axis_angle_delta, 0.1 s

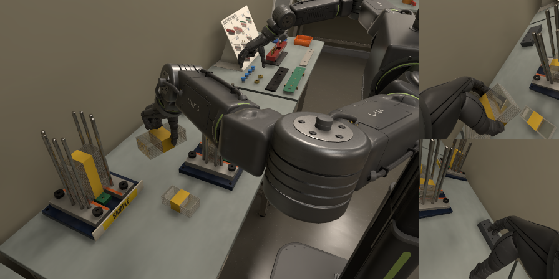R 502 -308 246, 0 0 -100, 92 40 0, 77, tips 13 -6 105, 20 84 105, 6 83 105, -9 34 55, -18 33 50. L 538 279 284, 0 0 -100, -92 38 0, 50, tips 13 -7 105, 20 -69 105, 5 -69 105, -8 -35 48, -18 -34 43. Base. Camera 214 734 691, 33 -72 -61, -91 -42 1

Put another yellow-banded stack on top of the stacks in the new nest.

right position: 0.0 0.0 0.0; gripper: 7.7; thumb: 0.0 0.0 0.0; index: 0.0 -0.1 0.0; middle: 0.0 -0.1 0.0; ring: 0.0 0.0 0.0; little: 0.0 0.0 0.0
left position: -0.3 -1.7 3.9; rotation: 0.00 0.04 1.00 1.5; gripper: 3.5; thumb: 0.1 -2.1 -0.3; index: -0.1 1.1 -0.1; middle: -0.1 1.1 -0.2; ring: 0.0 0.0 0.0; little: 0.0 0.0 0.0
